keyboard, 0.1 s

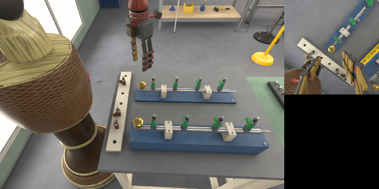R -14 404 524, 0 100 0, 63 0 -77, 65. Base. Camera 631, -2 76 65, 100 2 0

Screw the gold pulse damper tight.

esc
